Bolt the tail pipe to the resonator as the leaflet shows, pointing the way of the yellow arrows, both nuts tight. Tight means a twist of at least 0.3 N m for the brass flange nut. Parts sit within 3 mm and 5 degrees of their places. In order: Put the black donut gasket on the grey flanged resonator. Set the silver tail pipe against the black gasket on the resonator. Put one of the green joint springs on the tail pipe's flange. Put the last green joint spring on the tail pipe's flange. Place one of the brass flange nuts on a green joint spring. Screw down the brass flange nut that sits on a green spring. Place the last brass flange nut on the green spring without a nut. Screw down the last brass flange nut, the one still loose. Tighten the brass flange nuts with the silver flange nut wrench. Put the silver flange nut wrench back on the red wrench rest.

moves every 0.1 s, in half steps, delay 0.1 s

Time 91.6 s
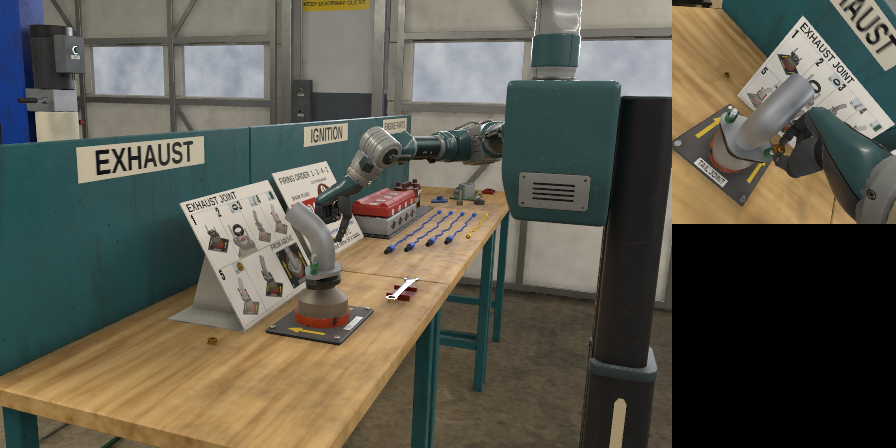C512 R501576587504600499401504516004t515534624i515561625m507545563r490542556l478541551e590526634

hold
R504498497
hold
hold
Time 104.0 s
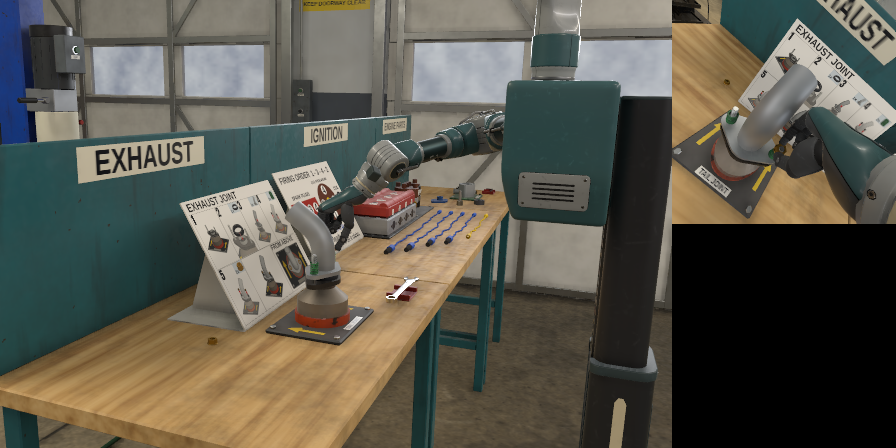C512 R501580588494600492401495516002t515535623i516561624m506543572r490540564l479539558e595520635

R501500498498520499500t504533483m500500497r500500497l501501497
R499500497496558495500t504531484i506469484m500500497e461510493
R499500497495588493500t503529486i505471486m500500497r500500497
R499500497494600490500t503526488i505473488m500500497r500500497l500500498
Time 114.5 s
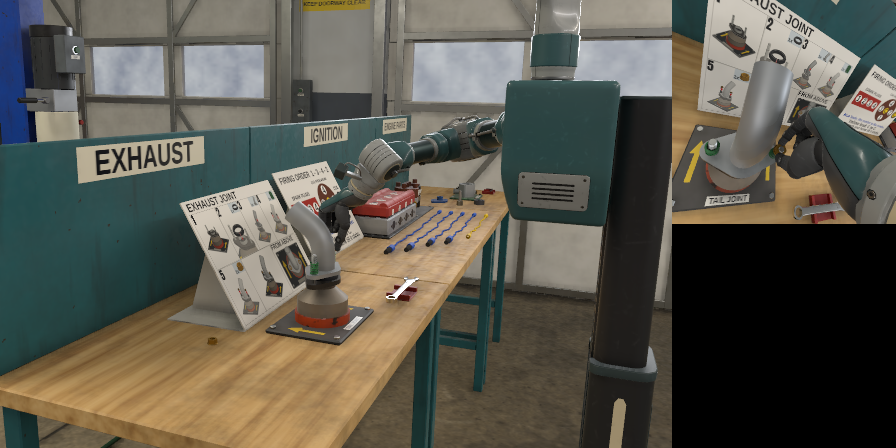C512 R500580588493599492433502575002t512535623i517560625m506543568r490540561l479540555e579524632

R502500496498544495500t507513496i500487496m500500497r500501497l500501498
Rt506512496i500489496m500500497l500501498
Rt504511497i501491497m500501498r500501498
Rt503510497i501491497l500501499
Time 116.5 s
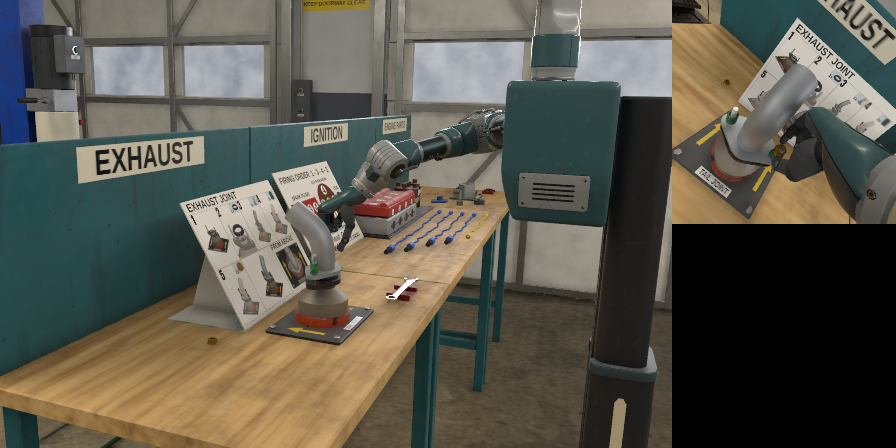C512 R500580588494599492401495516012t516528624i516566625m507543567r490540561l479539555e594519636

R504500497l500500503
Ri500496500
Rt500499500i500499500
Rt500509497i501489496m500500499r500500499l500500499
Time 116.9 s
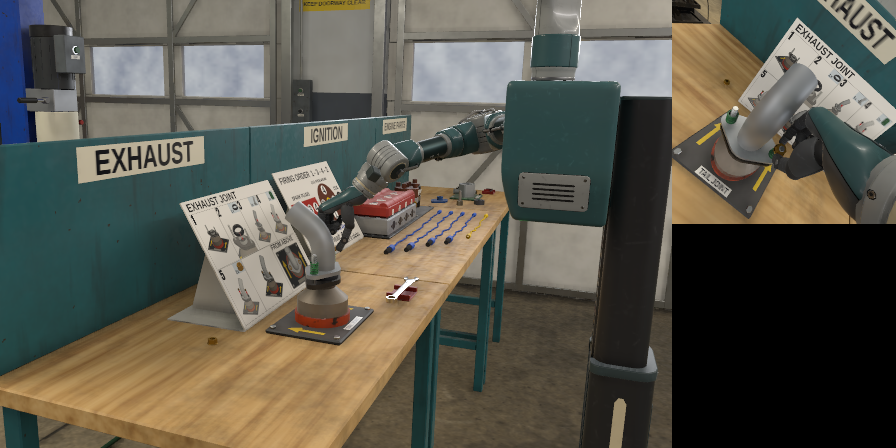C512 R501581588494599492401495517007t516532624i516563626m507543574r490540566l479539559e595519636

Rt502523491i504475490m500500497r500500497l501500497
Rt504534484i507466482
Rt504534483i507465481m500500497r500500497
R502498496499520497500m500500497r500500497l501500498
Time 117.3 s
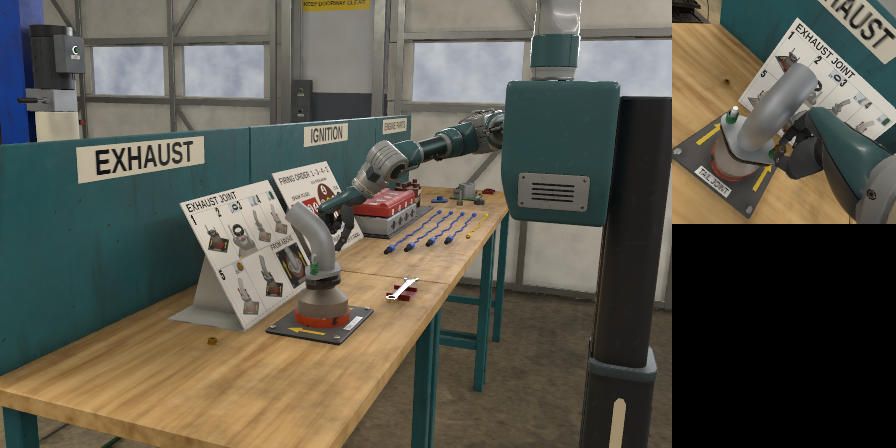C512 R501581588494599492401495517002t516535623i516560624m507543572r490540563l479539557e595519636

R502498496497556494500t504532484i507467482m500500497l500500498
R502498496495584493500t503529487i506469485m500500497r500500497l500500498
R501500498495596493500t504525489i505473487m500500497r500500497l500500498
R501500498495600493500t504522491i504476490m500500497l500501498
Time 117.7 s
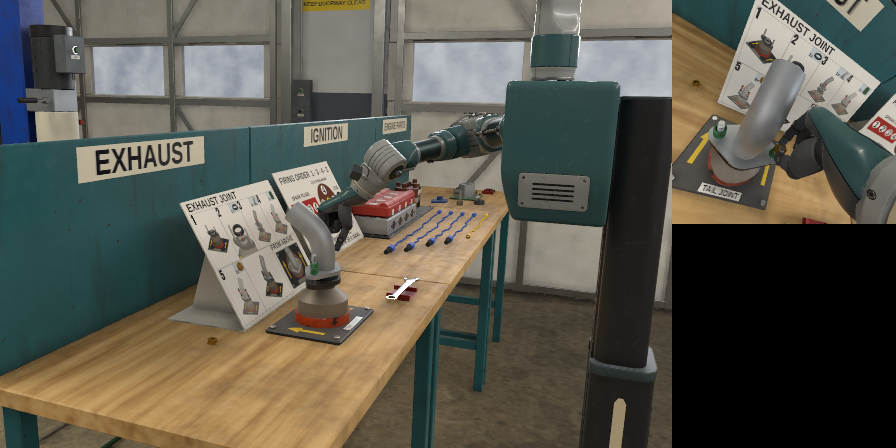C512 R500581588494599491416500554002t514535623i516560625m507543568r491540560l479539555e588521634

R504500497496600491500t504519493i504480492m500500497r500501498l500501498
R504498497497578492500t503517494i503482493m500500497l500501498
R502500496498542495500t503515495i501484494r499501498
Rt504514495i500485494m500501498r499501499l500501499
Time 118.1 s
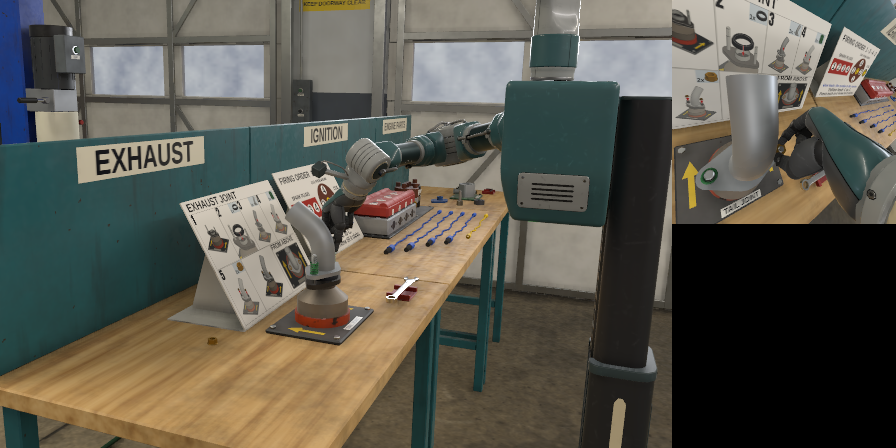C512 R500580588493599492461505592003t514534623i517560625m507543564r491541558l479540552e572527629

Ri501487495r499501499
Rt503516495i502486495r500502499l500501499
Rt501513496i502488496r500501499
R502498496500496500500t500504499i501496499r500499500
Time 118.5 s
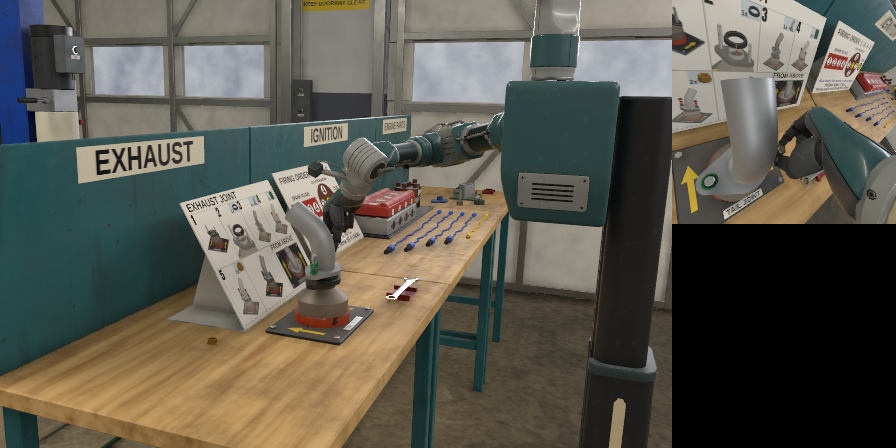C512 R500580588494599492463505593004t517533624i516560624m507544563r490542556l478541551e570527628

R502500496500488500500t499499500i500501500l500499501
R502500496503458504500t499499500i500501500
R502500496504428505500t499498500i500501500
R502500496505408507500t500497500i500501500
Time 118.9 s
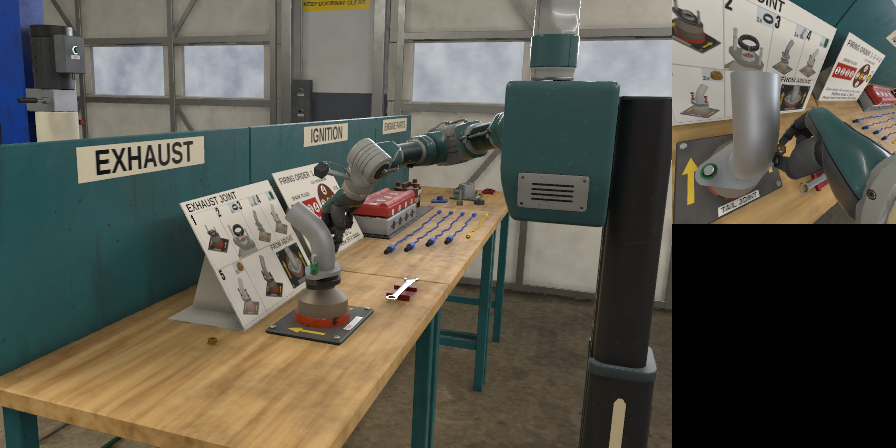C512 R500581588494600492447503585007t516532624i516563625m507544563r490541557l478541552e573526629

R502498496505404507500
R500498496506402510500
R500498496506408510500i500499499e573470516
R499498497503440508500
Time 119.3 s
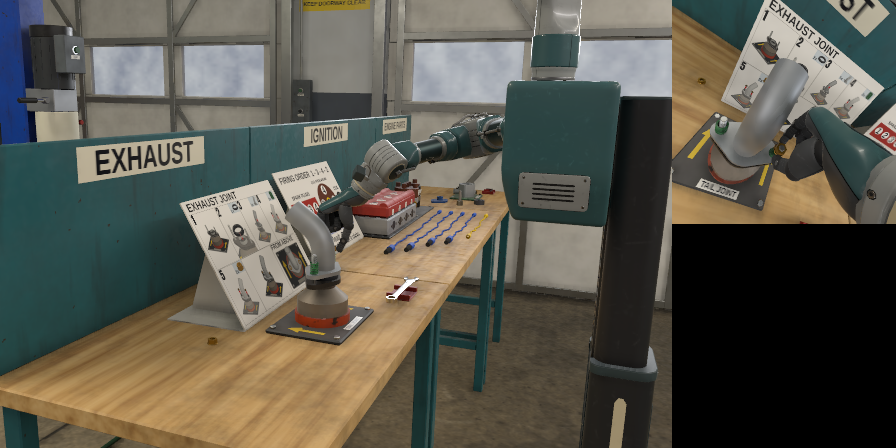C512 R501581588495600493406498534010t516529624i516564625m507544563r490541557l478540552e589522634

Ri500499499
R499498497499494502500
hold
Rt499499500i500501501m500499504r500500502l501500502
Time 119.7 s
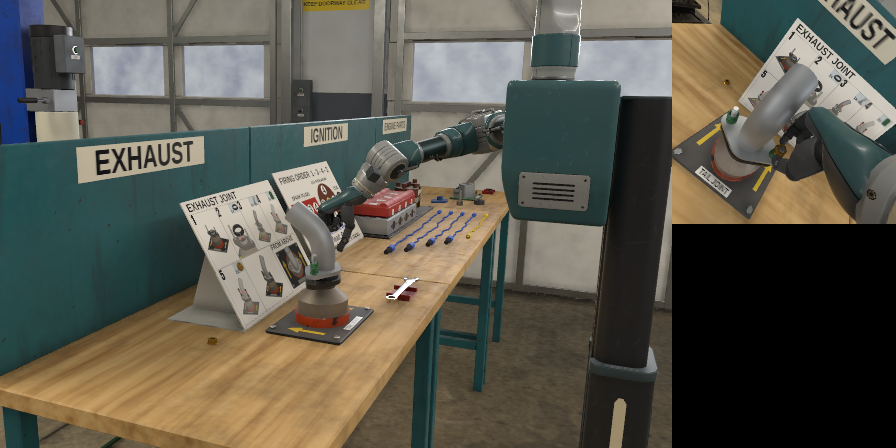C512 R500581588494599492401495516010t516529624i516563624m507544563r490541557l478540552e594519635

Rt499498500i500502501m500498507r500499506l501498503
Rt499503500i500500501m499499511r500499509l501499508
Ri499497501r500500507
R501500498i500497500
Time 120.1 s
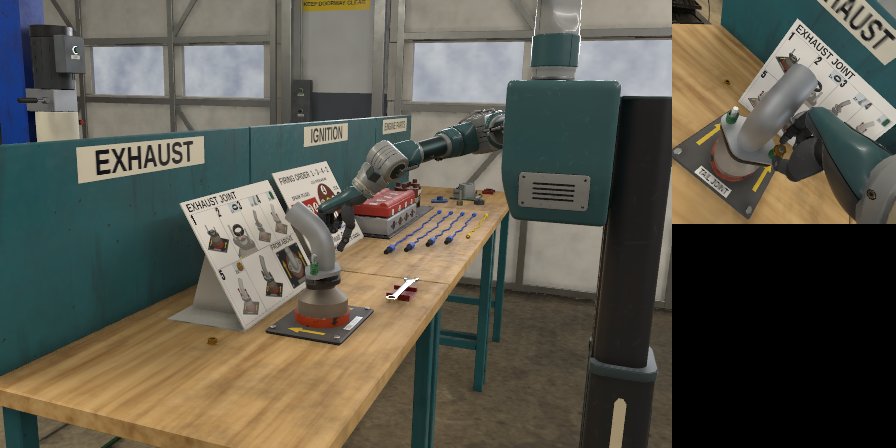C512 R500581588494599492401495516009t515530624i516565625m506542571r490540564l479539557e594519636

Rt500499501i500499500
Rt500506499i501493498m500501499r500500499l500500499
Rm500500498r500500498l500500498
R502498496499522497500t500507498m500500497
R502500496497558494500t500507498i501494498r500500498l500500498
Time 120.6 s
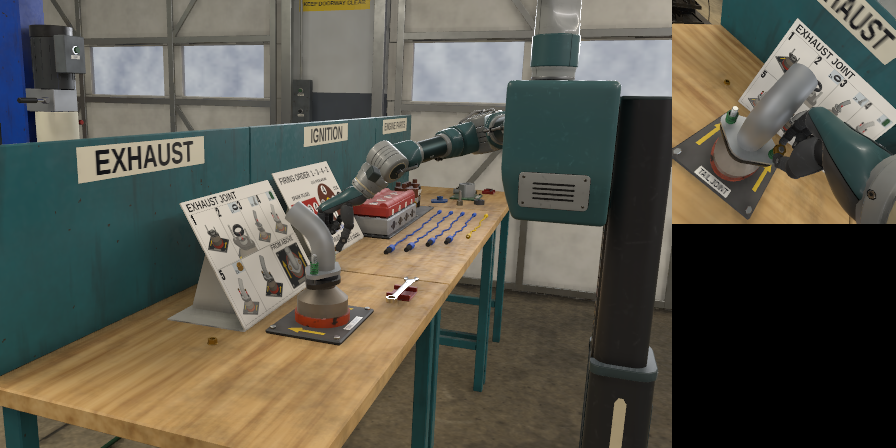C512 R500581588494599492402495517005t515532624i516561625m506543573r490540564l478539558e595519636

R502500496495586493500i501492498m500500498
R501500498495598493500t501508498i501491497m500500498r500501498l501500498
R501500498496600491500t502509498i501490497m500500498r500501498
R504500497496600491500t503511497i502489497m500500498r500501498l501501498
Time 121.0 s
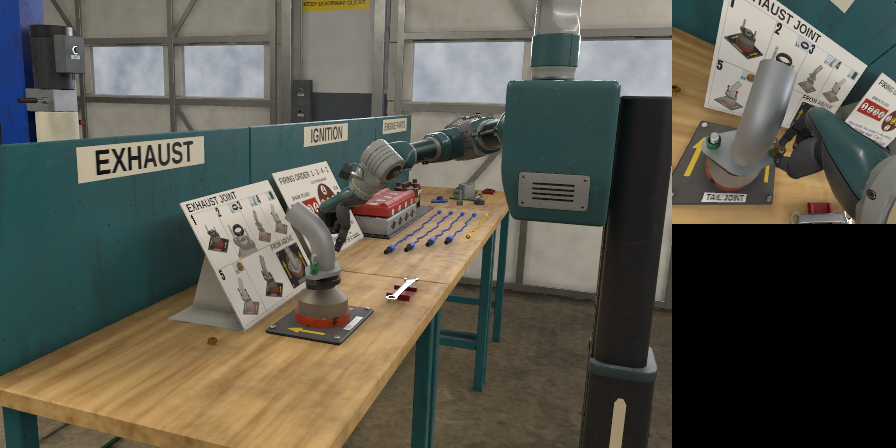C512 R500581588493599491427501569004t514533624i516560625m506544570r490541562l479539556e584523633

R504500497497580492500t503513496m500500498r500501498
R504500497498544495500t503514496i502488496m500500497r500501498l500501498
Rt503516495i502486495r500501498
Rt503517495i501485495m500500497r500501497l500500498
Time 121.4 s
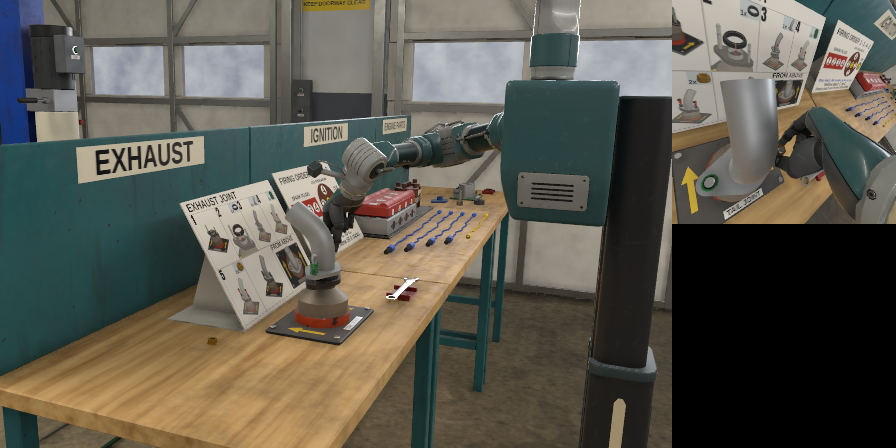C512 R500581588494599492464505593004t514533624i517560625m506544568r490542560l479540555e570527628

R502500496t502515496i501488496m500500497l500501498
Rt502510497i501491497m500500498l500500499
R502500496500498500500t500503499i501497499m500500501r500500501
R502500496502490501500t500499500i501500500l500500501
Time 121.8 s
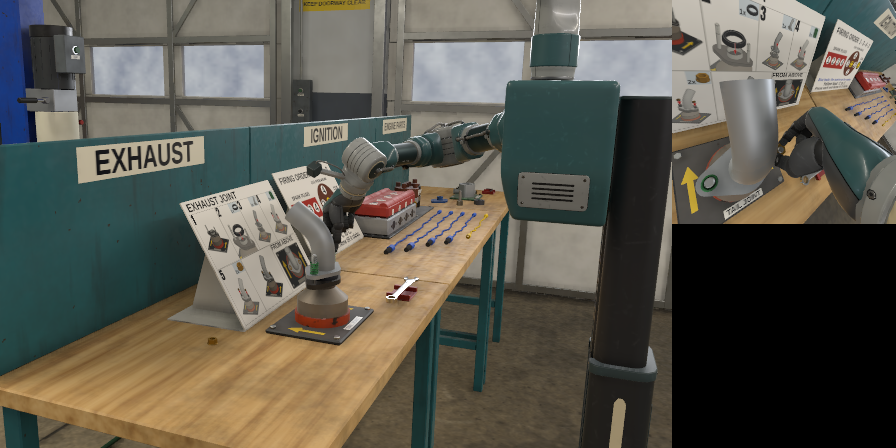C512 R500580588494599492465505593004t515533624i516560625m506544565r490543558l478541552e570527628

R502500496503458504500t500499500i501501500m500500502l500500501
R502500496503424506500t499498500i500502500
R504500497505406507500t500497500i500502500
R504498497507402508500t500496500i500502500
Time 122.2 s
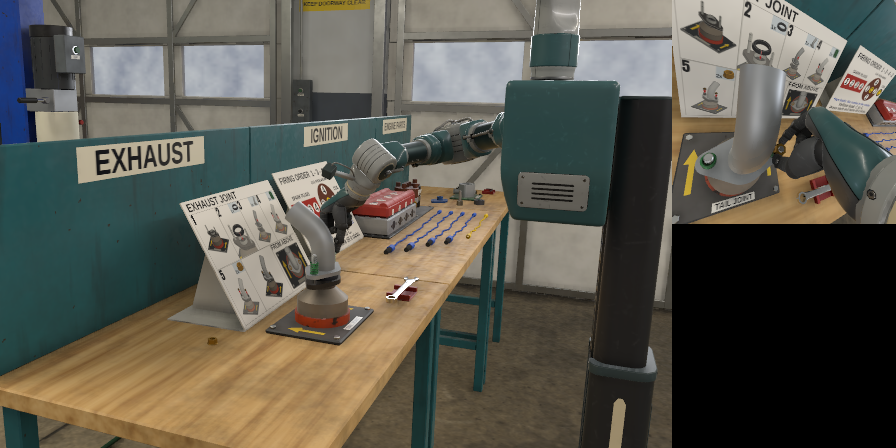C512 R501581588494600492435502576008t515531625i516563625m506544567r490542559l478541553e577525631

R502498496506402510500i500502500
R500498496504408509500i500501499e575470517
R499496497503438506500i500500499
Rt500501500
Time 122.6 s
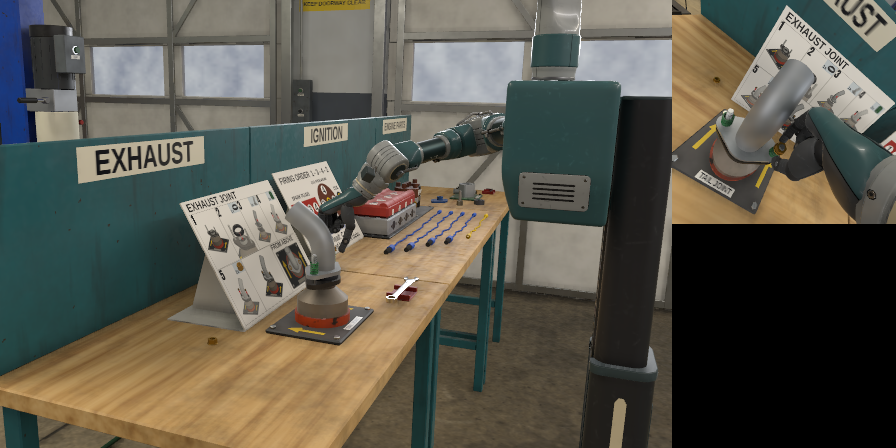C512 R501581588495600492402496522012t515527625i516566625m506544567r490542559l478541553e593520635

Rt499500500m500500502r500500502l500500502
R501500498499500502500i499500501m500501503
Ri499501501m500501504
Rm500501503r500500502l500500502
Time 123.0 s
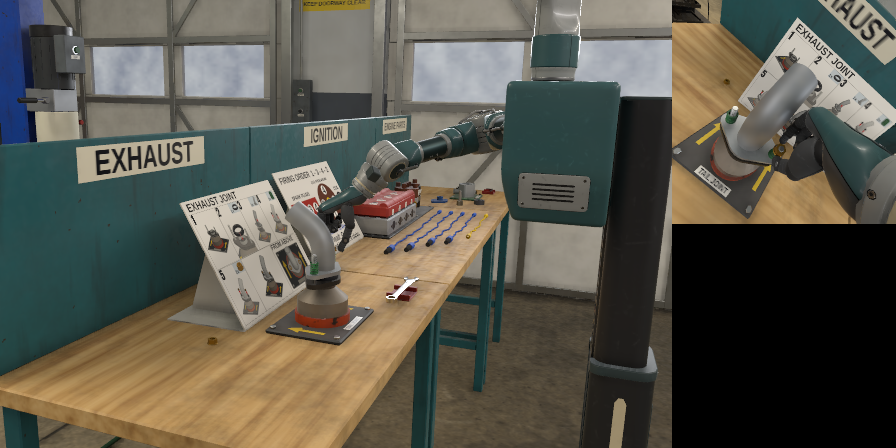C512 R501581588494599492401495516012t515528625i516566625m506544569r490542561l478541555e595519636

R502498496t500505500i499497500m500499505r500498505l501498504
Ri500495500
R501500494t501501500i500499500
Rt501511497i501488497m500500499r500499500l501500500
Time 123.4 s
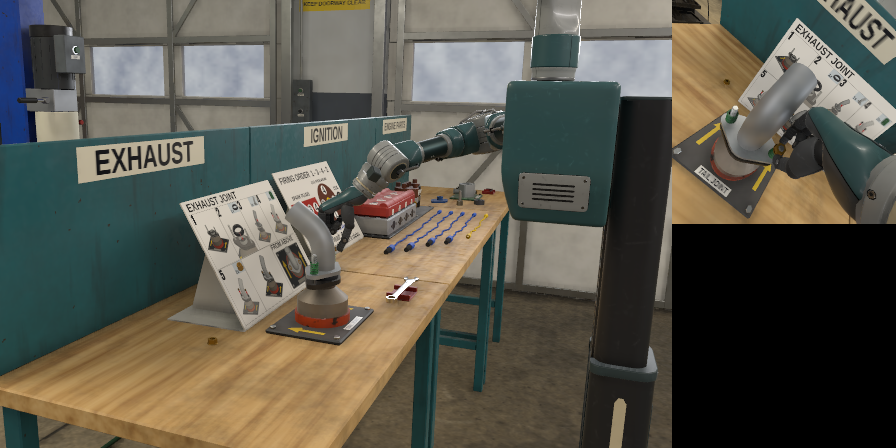C512 R501581588494599492401495516007t515531625i515563626m506543574r490541565l479539559e595519636

R502500496t502518494i503482494m500500497r500500497l500500497
Rt501514495i502485495l501500497
R502500496499522497500t501514496i502485495m500500497r500500497
R502500496497560494500t501514495i502484494m500500497r500500497l501501498
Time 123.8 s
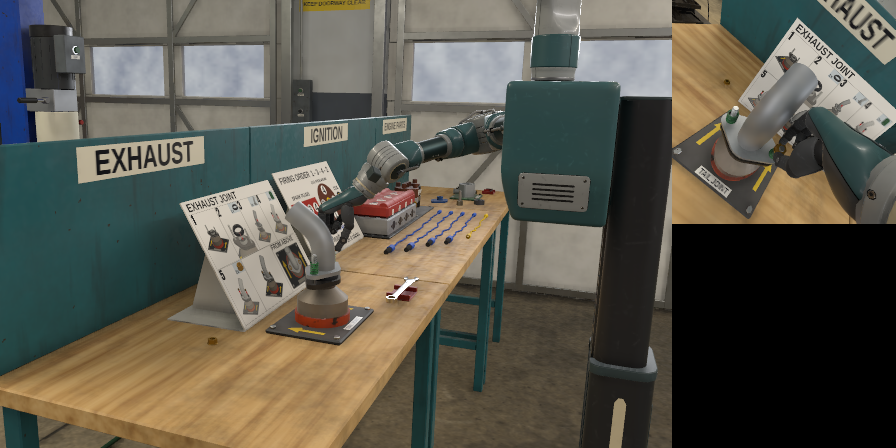C512 R501581588493599492401495516003t515534624i516561625m506543572r490540563l479539557e595519636

R500498496493592492500t501515495i503483494m500500497l500500498
R501498498493604492500t502516494i503482493m500500497r500500497l500500498
R501498498496606491500t502515495i503483494m500500497r500500497l500500498
R502498496496606491500t503514496i503485495m500500497l500501498
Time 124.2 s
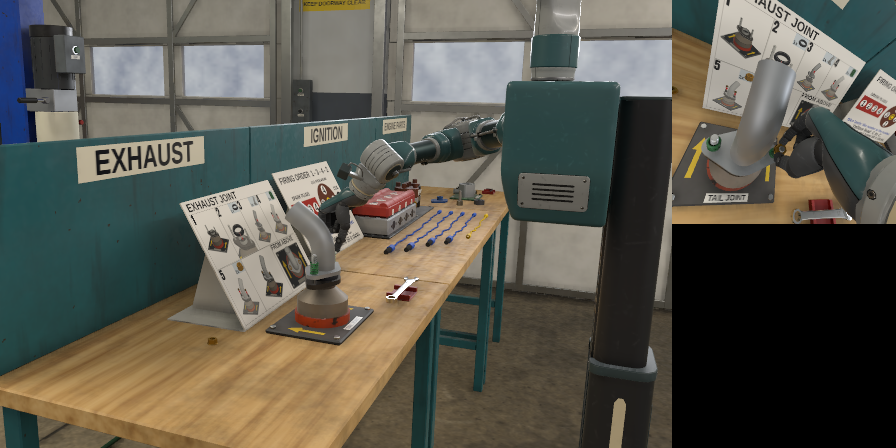C512 R500581588493599491429502571003t514534624i516561625m507544568r491540560l479539554e583523633

R502498496497582492500i502486495m500500497r500501498l500501498
R504498497498544495500t503513496i502488496m500500497
Rt503512496i501489496r499501498l500501499
Rt502510497i501491497m500501498l500501499
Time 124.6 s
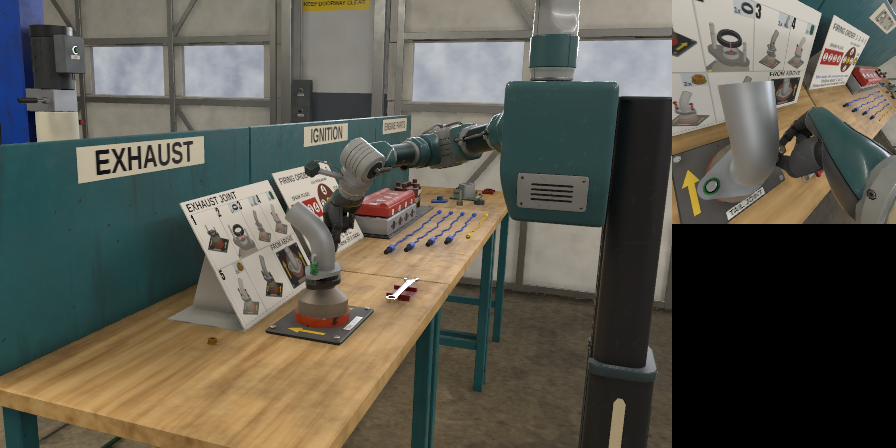C512 R500580588493599492470506595004t515533624i516560625m507544564r491541558l479540552e569528627

Rt501509497i501492497r499501499
Rt500507498i500494498
R502500496500498500500t500502499i501498499
R502500496500490500500t500499500i501500500m500499501r500499500
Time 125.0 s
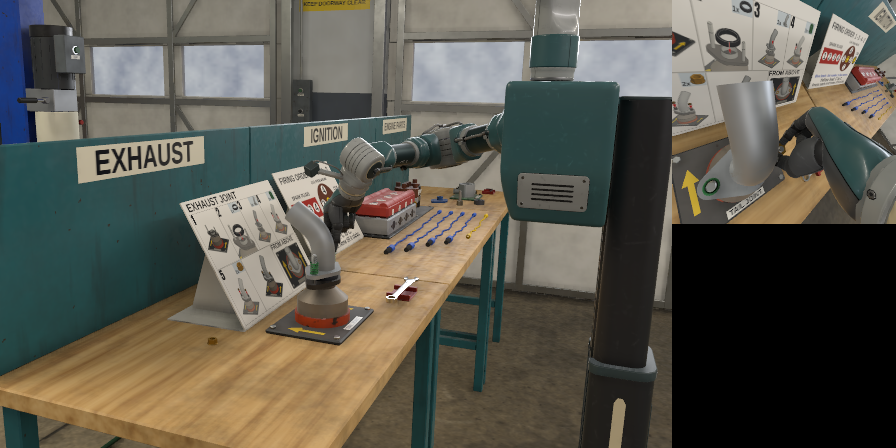C512 R500581588494599492470506595005t516533624i516561625m507545563r490542557l478541551e569528627

R502500496503456504500t500499500i500501500
R501498498503422506500t500498500i500501500
R504498497505402507500t500497500i500502500e590466536
R502498496507396508500t500496500i500502500
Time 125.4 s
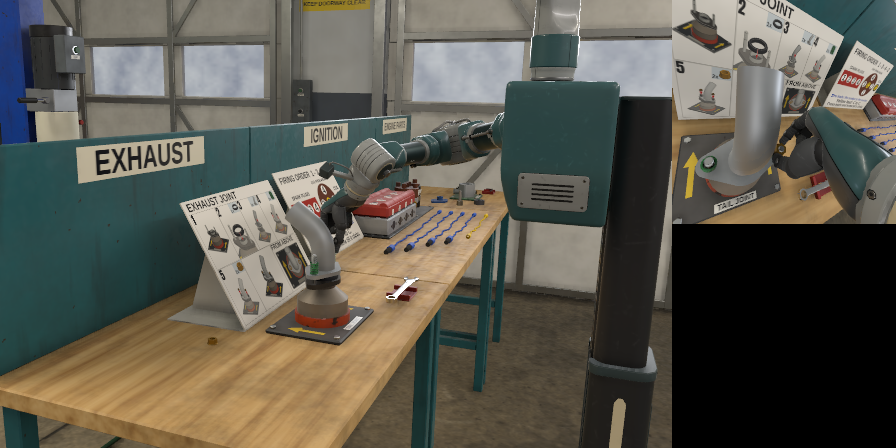C512 R501581588494599492438503579007t516531624i516564625m507544564r490541557l478541551e575526630

R500498496506394510500i500502500
R499498497506402510500t500499500
R501496498503436508500t500499500m500500501r500500501l500499501
Rm500500505r500500502l500500503
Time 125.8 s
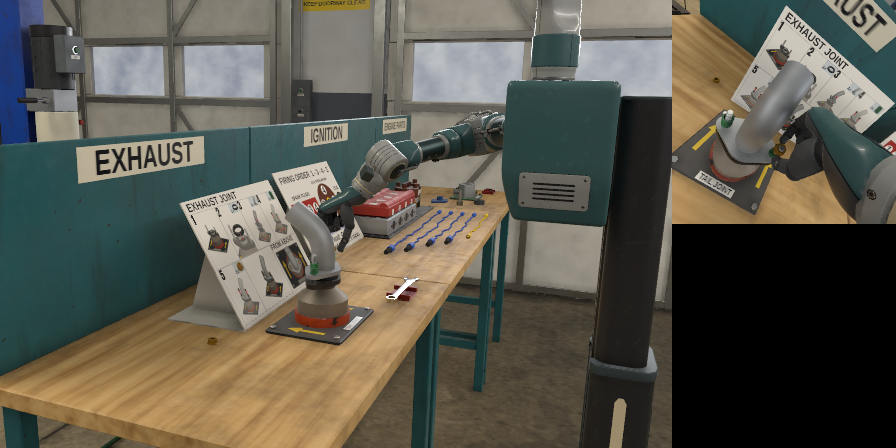C512 R501581588495600493402496522012t516528624i516566625m507544564r490541557l478541551e592520635

R499498497499494502500i499500500m500500506r500500505l500499503
Rt499499500m500499507l501499506
Rm500500502
R502500496t499505500i500496500m499500505r500500505l501499505
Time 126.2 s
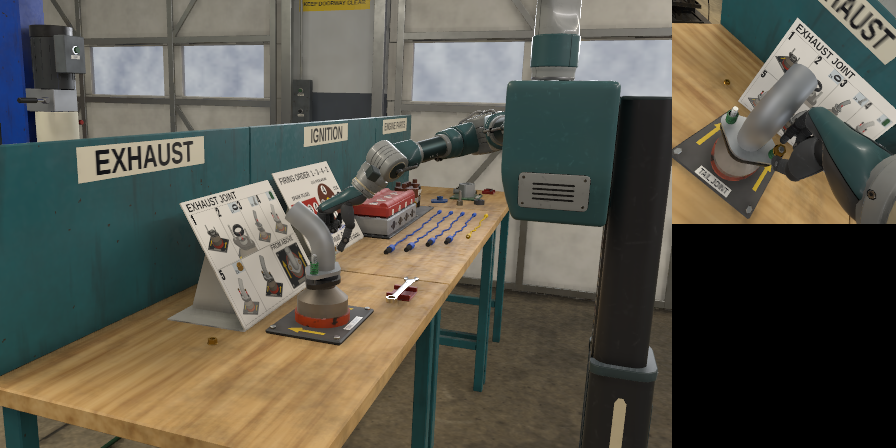C512 R500580588494599492401495516012t516528624i515566625m507543570r490540561l478540555e595519635

Rt500505500
Ri500496500
R500500496t500504499i500496499m500501501
Rt501515495i502485495m500500498r500500498l500500498
Rt503526489i505474489m500500497r500500497
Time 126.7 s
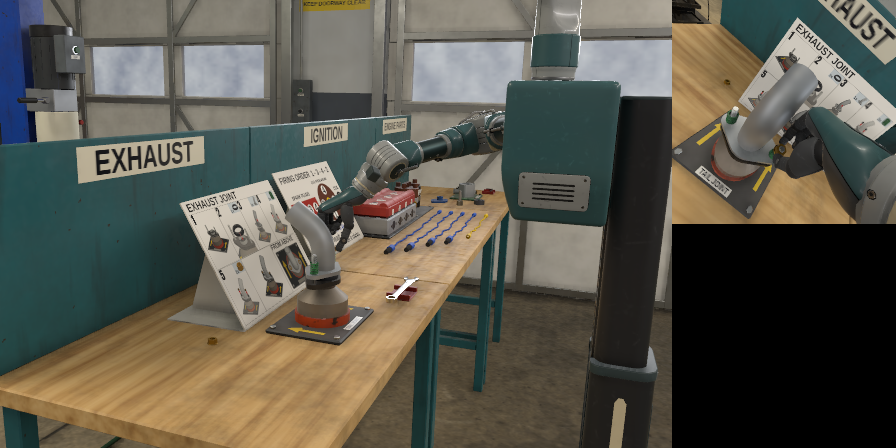C512 R500581588494599492401495516006t515532624i515562625m506543574r490540566l479539560e594519635

R502500496499522497500t504529487i506472487m500500497l501500497
R502500496497560494500i505473487m500500497r500500497l501501497
R500498496495590493500t503527489i505474488m500500497r500500497
R500498496495604493500t504525490i505475489m500500497l501500498e414522479
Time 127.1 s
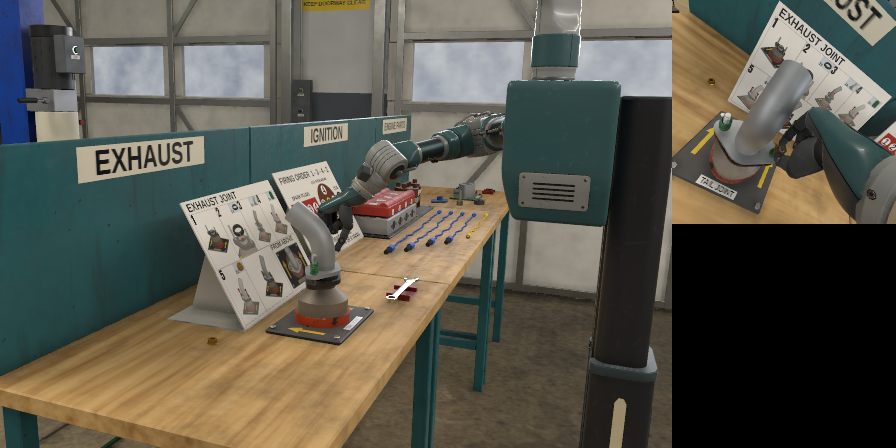C512 R500581588494599491409498541002t515535623i516560625m506544571r490540562l479540556e591521635

R502498496496606491500t504523491i503477490m500500497r500500497l500500498
R502500496496606491500t505520492i503481492m500500497l500500498
R502498496495584493500t505517494i501484494m500500497r500501497l500500498
R500498496498544495500t508514496i494487495m500500497l500501498
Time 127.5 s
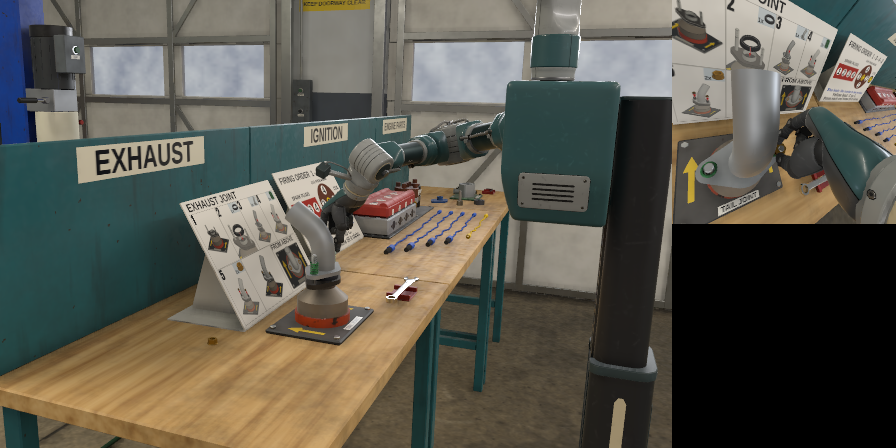C512 R501581588493599492451504587000t511535623i524558624m506544567r490540559l479540554e573526629

Rt510517494i499484494m500500497l500501498
Rt509516495i501485495m500501498r500501499
Rt505514495i501488496m500501498l500501499
Rt501510497i501491497m500501499
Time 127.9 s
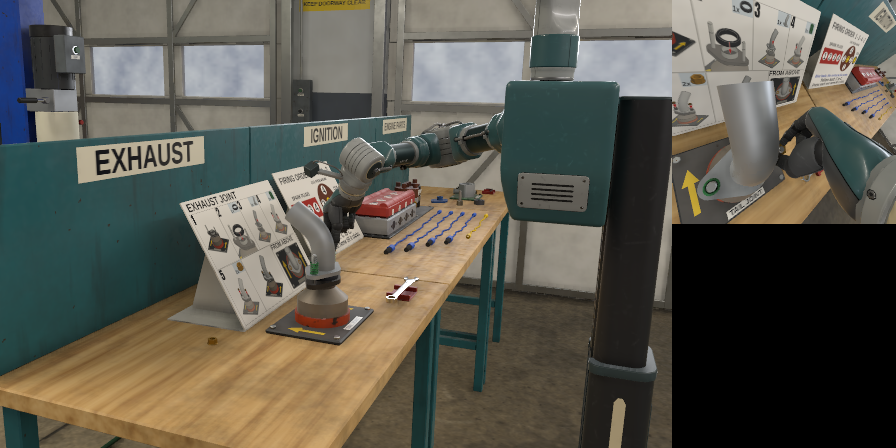C512 R500581588494599492470506595004t518534624i516560625m506544564r490541557l478541552e568527627

R500500496500498500500t499503499i501497499m500499500
R502498496500490500500t498499500i500499500m500499501r500499500l500499501
R502498496503458504500t499498500i500501500
R502500496503422506500t499498500
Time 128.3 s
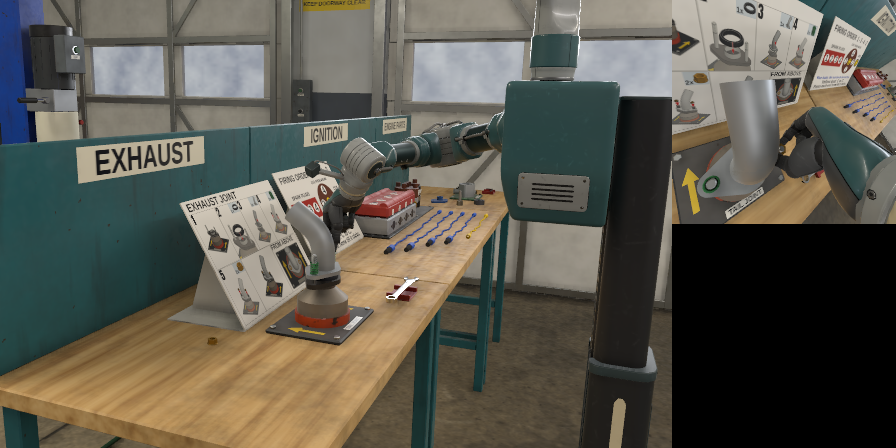C512 R500580588494600492465505593005t517533624i515563625m506544564r490541557l478541552e569527627

R504500497505400507500t499497500i500501499
R504500497507396508500t499497500i500501499
R502498496506396510500t500498500
R499498497506402510500
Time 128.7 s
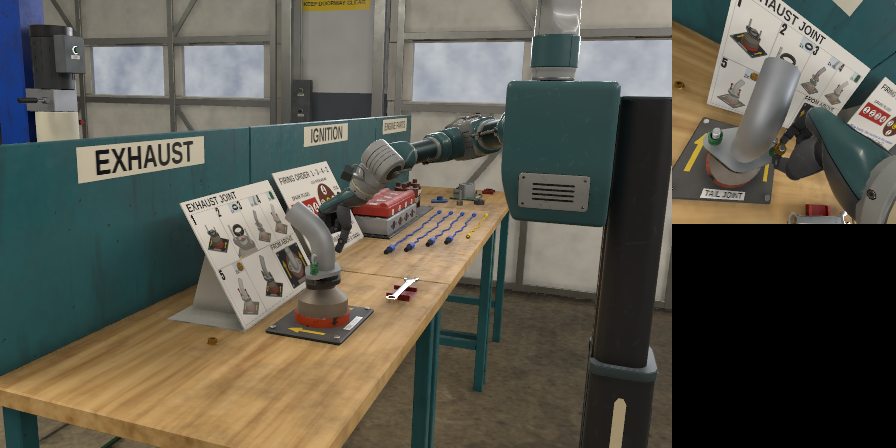C512 R501581588495600492419501559009t516530624i515565625m506544564r490541557l478540552e584523633

R498496499503436508500
Rt500498500m500500502r500500502l501500501
Rt499498500i500500501r500500504l500500503
Ri500501501m500500506r500499504
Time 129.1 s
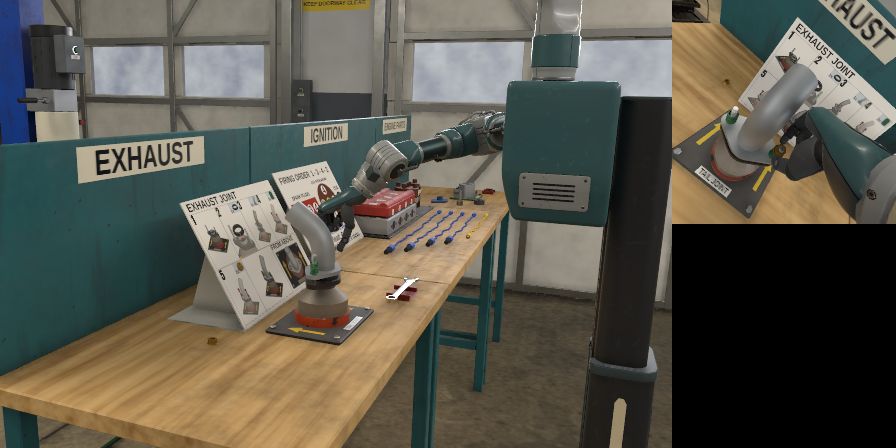C512 R500581588494600492401495516011t516529624i515565624m506544565r490541558l478540553e594520635

Rr500500506
Rt499504500i500496500m500500508r500500506l501499505
Ri500495500
Ri500495500
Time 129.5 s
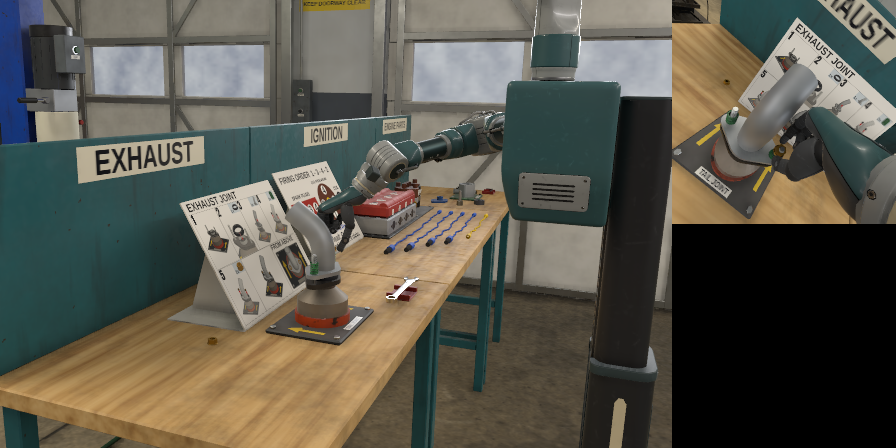C512 R500581588494599492402495517010t515529624i515565626m506543572r490540565l478540557e594520635

Rt500503500i500496499
R502500496t501513496i502486495m500500498r500500498l500500498
Rt503523491i505476490m500500497r500500497
R502500496499518497500t503524490i505476489m500500497l501500497
R502500496497554496500t503523491i501476489m500500497r500500497l501501497e466506496
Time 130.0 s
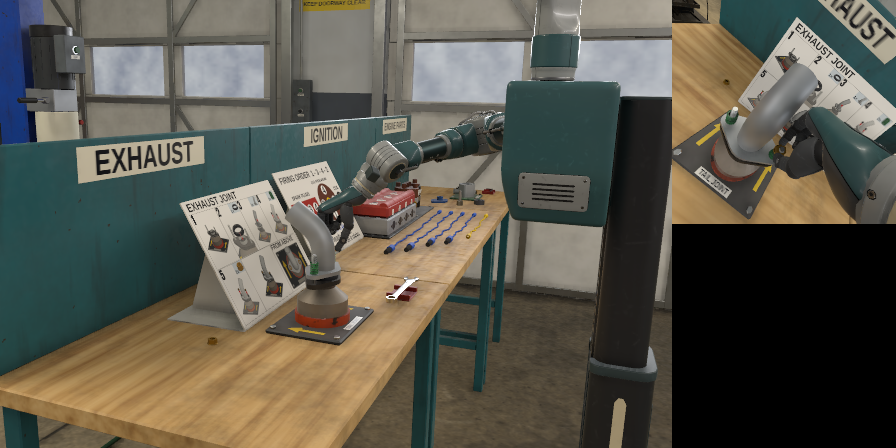C512 R500581588494599492402495517003t515534624i519560625m506543572r490540565l479539558e595520635

R499498493497584494500t507521492m500500497r500500497
R501498498495596493500t509520492i502478490m500500497l500500498
R501498498495596493500t510519493i500480492m500500497r499500497l500500498
R501498498495598493500t511516495i496483493m500500497l500500498
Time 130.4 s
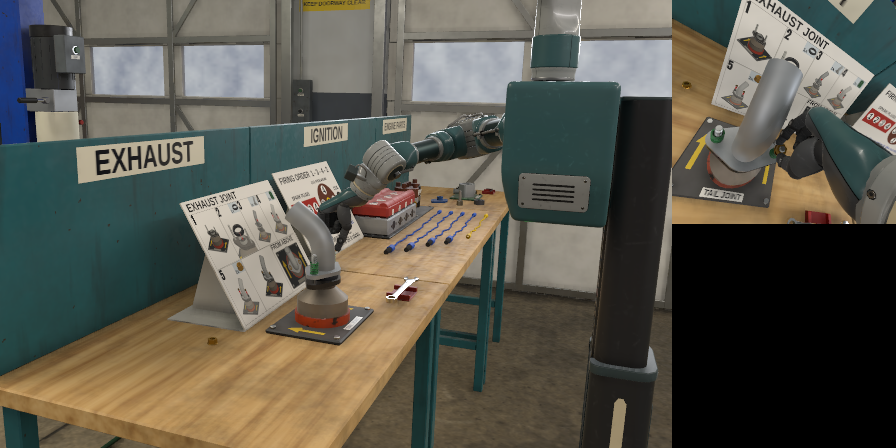C512 R500581588494599492421500561000t510535623i523558625m506543569r491540561l479540555e584523633

R500498496497578494500t512514495m500500497r500500497l500501498
R502498496498542495500t512513496i495486494m500500497r500501497l500501498
Rt509511497i500490497
Rt503508498i501493498m500501498l500501498
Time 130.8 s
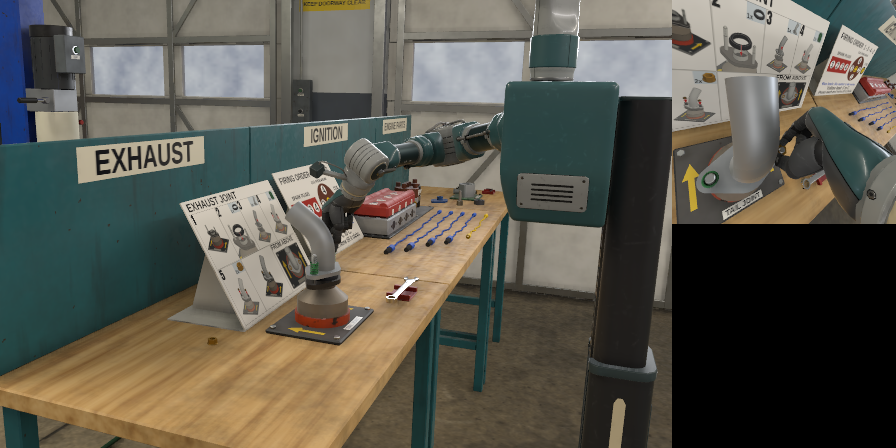C512 R500581588493599492461505592004t517533624i516560625m507543565r490540558l479541553e571527628

Rt499507498i501494498r500501499
Rt498504499i500495499
R501500494500496500500t500501500i500498500l500500501
R500500496500490500500t501499500i500499500m500499501r500499501
